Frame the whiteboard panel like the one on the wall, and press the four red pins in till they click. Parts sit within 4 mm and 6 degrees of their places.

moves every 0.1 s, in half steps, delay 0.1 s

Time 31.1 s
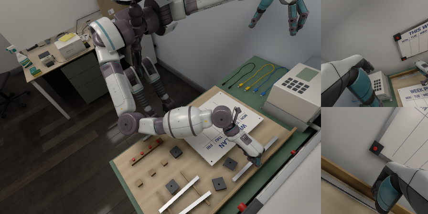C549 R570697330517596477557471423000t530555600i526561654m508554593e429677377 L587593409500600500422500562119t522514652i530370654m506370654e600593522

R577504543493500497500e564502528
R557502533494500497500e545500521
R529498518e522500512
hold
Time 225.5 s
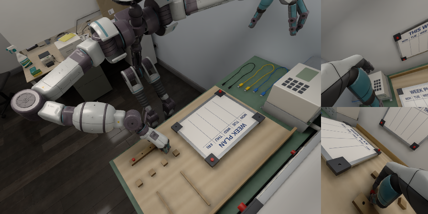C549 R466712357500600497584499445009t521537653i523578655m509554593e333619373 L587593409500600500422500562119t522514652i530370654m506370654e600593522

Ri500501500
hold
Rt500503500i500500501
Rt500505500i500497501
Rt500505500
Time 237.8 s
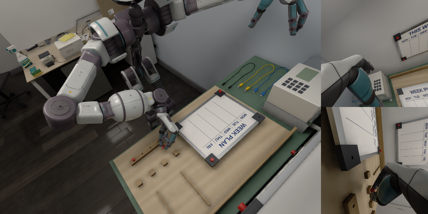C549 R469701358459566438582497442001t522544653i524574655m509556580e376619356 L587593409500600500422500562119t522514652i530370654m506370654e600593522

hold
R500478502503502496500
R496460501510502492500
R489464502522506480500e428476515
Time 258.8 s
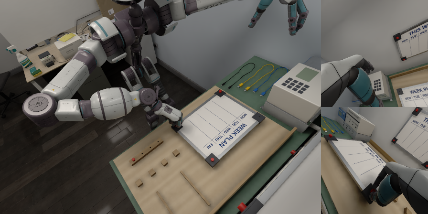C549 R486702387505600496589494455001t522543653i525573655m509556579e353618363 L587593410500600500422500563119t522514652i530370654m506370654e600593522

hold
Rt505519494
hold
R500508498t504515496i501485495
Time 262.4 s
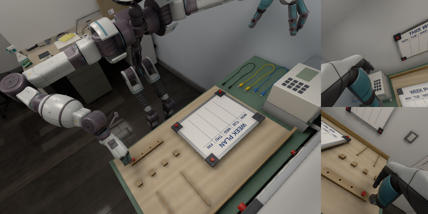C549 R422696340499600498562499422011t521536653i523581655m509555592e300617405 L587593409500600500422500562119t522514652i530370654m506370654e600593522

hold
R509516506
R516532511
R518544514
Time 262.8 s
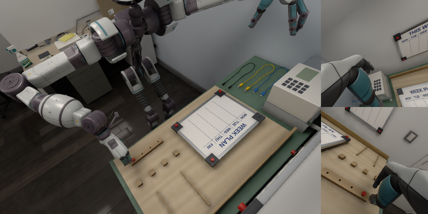C549 R422697340499600498561499421011t521536653i523581655m509555592e300617404 L587593410500600500422500563119t522514652i530370654m506370654e600593522

R514546511
R509542506
R504532503
hold
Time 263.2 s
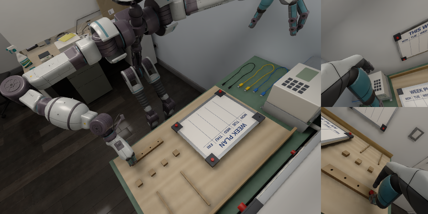C549 R426706343500600498561499421011t521536653i523581655m509555592e303617400 L587593409500600500422500562119t522514652i530370654m506370654e600593522

R500504500
hold
hold
hold
hold
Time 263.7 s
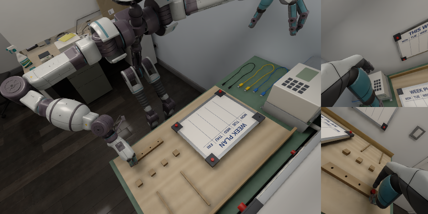C549 R426708343500600498561498421011t521536653i523581655m509555592e304617399 L587593409500600500422500562119t522514652i530370654m506370654e600593522

R498500498
hold
hold
R500498500
hold
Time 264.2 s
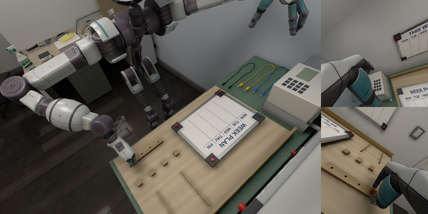C549 R426708342500600498561498421011t521536653i523581655m509555592e304617399 L587593409500600500422500562119t522514652i530370654m506370654e600593522

hold
Rt500503500i500495500
Rt500505500i501494500
Ri501494500
Rt500505500i501494500
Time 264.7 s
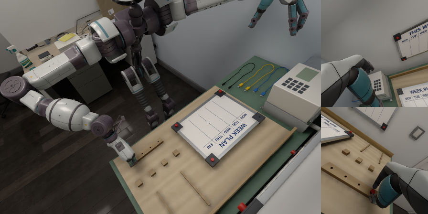C549 R426708342500600498561498421007t522538653i523577655m509555592e304617399 L587593409500600500422500562119t522514652i530370654m506370654e600593522

Rt500504500i501494500
Rt500501499i500498499
Rt501508497i501491496m500500499
Rt502516495i503484494m500499496
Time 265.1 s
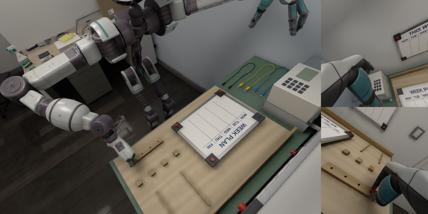C549 R426708342500600498561498421003t521540654i524573656m509555592e304617399 L587593409500600500422500562119t522514652i530370654m506370654e600593522

Rt502521493i503480492
Rm500500496
Ri503481493m500500496
Rm500500496
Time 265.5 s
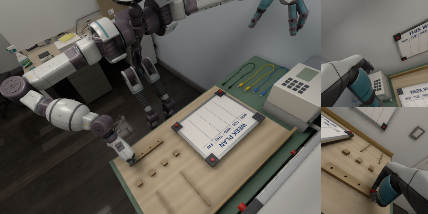C549 R426708342500600498561498421000t521542653i524572654m509554588e304617399 L587593409500600500422500562119t522514652i530370654m506370654e600593522

Rm500500496
hold
Rm500500496
R500492500
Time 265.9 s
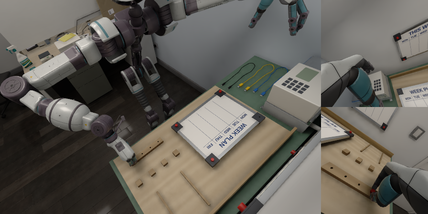C549 R426708342500600498561498421000t521542652i524572655m509554584e304617399 L587593409500600500422500562119t522514652i530370654m506370654e600593522

R500476500m500500496
R500454500
R500434500t504519494m500501498e488500518
R519430506e502500500
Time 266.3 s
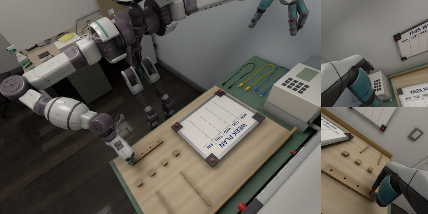C549 R426703342500600498561498421000t521542652i524572655m509555580e303617401 L587593409500600500422500562119t522514652i530370654m506370654e600593522

R554442514
R585462522
R603486526e571490418
R609498527e584482412
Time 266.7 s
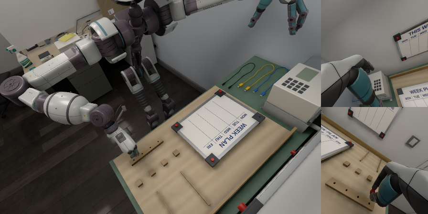C549 R435691345500600497561498421001t521542653i524572655m509555579e306616396 L586593410501600500422501562119t522514652i530370654m506370654e600593522

R609500527
R606500530
R606500530
R608498531e609490429
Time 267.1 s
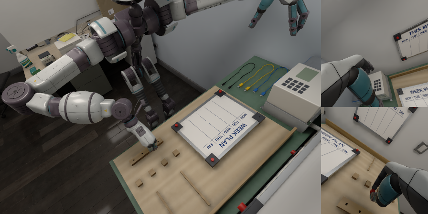C549 R457691351500600498561498421001t521542653i524572655m509555579e325613378 L587593409500600500422500562119t522514652i530370654m506370654e600593522

R609500529498500500500e614490434
R609500527e619492441
R609500529e618496449
R609498529e616498457
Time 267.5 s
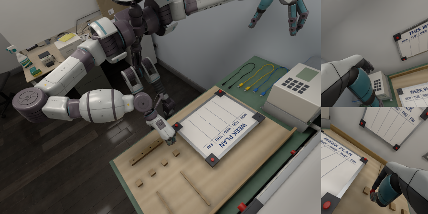C549 R480691358500600497561497421001t521542653i524572655m509555579e349612364 L587594409500600500422500562119t522514652i530370654m506370654e600594522

R607500528498500498500e621496464
R607500528
R607500528
R609498529e619504486
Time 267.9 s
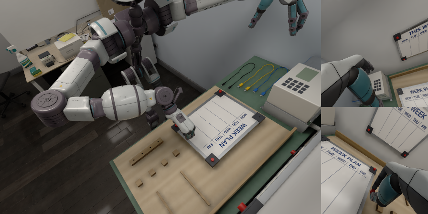C549 R502691364501600497561497421001t521542653i524572655m509555579e374611356 L587594409500600500422500562119t522514652i530370654m506370654e600594522

R609500529498500500500e618500490
R609498529e620500498
R607502528e617506504
R609496527498500498500e610504509
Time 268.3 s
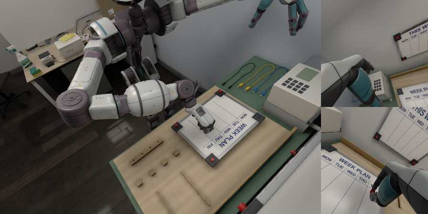C549 R525691371501600497561497421001t521542653i524572655m509555579e400612354 L587594409500600500422500562119t522514652i530370654m506370654e600594522

R608502531e610508513
R609500529e608506519
R609500529e605506524
R607500528498500498500e604508530
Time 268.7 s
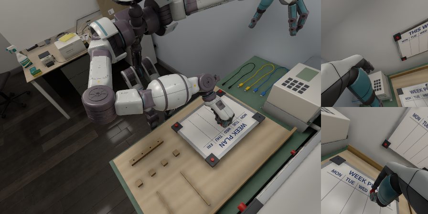C549 R545690377502600497561496421001t521542653i524572655m509555579e424613357 L587593409500600500422500562119t522514652i530370654m506370654e600593522

R609500529e602508534
R609498529e602510540
R609500529e598510543
R609498529e595510549
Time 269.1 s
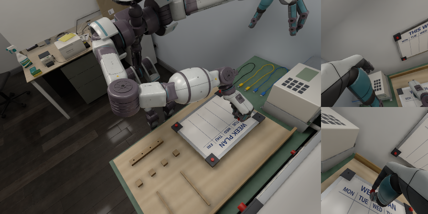C549 R570690384502600497561496421001t521542653i524572655m509555579e445614364 L587593409500600500422500562119t522514652i530370654m506370654e600593522

R607500528496498497500e592512552
R595496524e580508550
R572500520e562508540
R547500511
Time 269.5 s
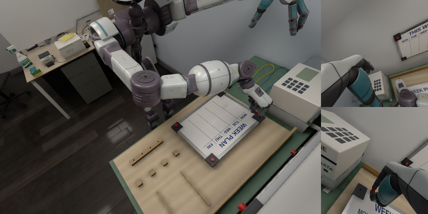C549 R592690390502600496561496421001t521542653i524572655m509555579e465616375 L587593409500600500422500562119t522514652i530370654m506370654e600593522

R522500504
R506500499
hold
hold
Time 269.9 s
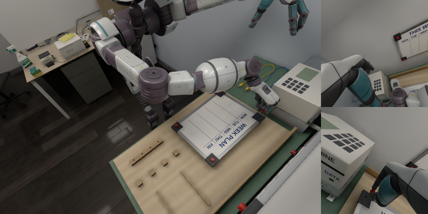C549 R599690392502600496561495421001t521542653i524572655m509555579e470617378 L587593409500600500422500562119t522514652i530370654m506370654e600594522

hold
hold
hold
R500500500
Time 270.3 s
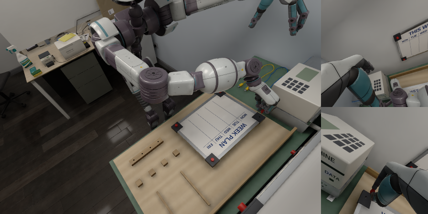C549 R599690392503600496561495421001t521542653i524572655m509555579e470617378 L587593410500600500422500562119t522514652i530370654m506370654e600594522

hold
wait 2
R500518502500500498500
R500536502503500496500
R500544502
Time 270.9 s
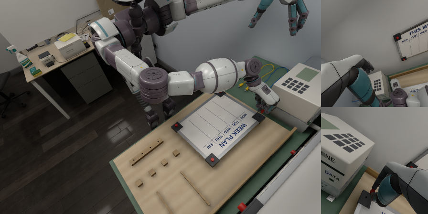C549 R599691392503600496561495421001t521542653i524572655m509555579e470618378 L587593410500600500422500562119t522514652i530370654m506370654e600593522

R500534500e500516502
R500524502500500498500e502508502
R500514500
R500510500
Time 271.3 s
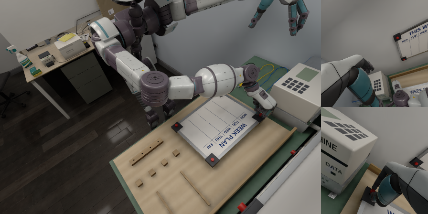C549 R599698393504600497561495421001t521542653i524572655m509555579e470622379 L587593409500600500422500562119t522514652i530370654m506370654e600593522

R500508500
R500508500
Rt504520494
hold
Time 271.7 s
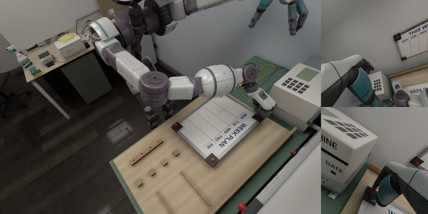C549 R599699393505600497561494421001t521542653i524572655m509555579e470623379 L587593410500600500422500562119t522514652i530370654m506370654e600593522

hold
R500500500
R500496500
R500498498
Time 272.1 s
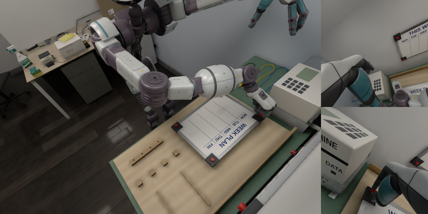C549 R599699393505600497561494421001t521543653i524572655m509555579e470623379 L587593410500600500422500562119t522514652i530370654m506370654e600593522

R498502498
R498506500
R500508502
hold
